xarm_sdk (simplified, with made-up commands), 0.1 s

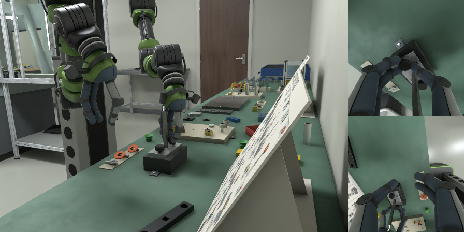R 503 -452 162, 0 0 -100, -100 -1 0, 35, tips 0 -26 145, 12 26 147, -12 26 147. L 565 -263 69, -10 -6 -99, 86 -51 -6, 16, tips 0 17 144, 12 -19 147, -12 -13 146. Base. Camera 1012 -900 313, -55 81 -23, 83 56 -3
right.set_servo_cartesian([503.4, -452.1, 161.6, -179.9, -0.1, -89.7])
right.set_gripper_position(236)
right.move_thumb(0.0, -26.3, 145.3)
right.move_index(11.5, 25.5, 146.7)
right.move_middle(-11.5, 25.9, 146.8)
left.set_servo_cartesian([565.4, -263.4, 68.7, -176.8, 5.9, 59.7])
left.set_gripper_position(110)
left.move_thumb(0.0, 17.1, 144.3)
left.move_index(11.5, -19.0, 147.2)
left.move_middle(-11.5, -13.5, 146.1)
base.move(0.0, 0.0, 0.0)

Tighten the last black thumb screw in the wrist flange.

right.set_servo_cartesian([503.5, -451.7, 161.7, -179.9, -0.1, -89.7])
right.move_thumb(0.0, -26.2, 145.3)
right.move_index(11.5, 25.3, 146.7)
right.move_middle(-11.5, 26.3, 147.1)
left.set_servo_cartesian([567.3, -261.3, 69.2, -177.0, 5.9, 59.6])
left.set_gripper_position(142)
left.move_thumb(0.0, 20.1, 144.3)
left.move_index(11.5, -21.9, 147.1)
left.move_middle(-11.5, -16.5, 146.1)
base.move(0.1, 0.0, 0.0)
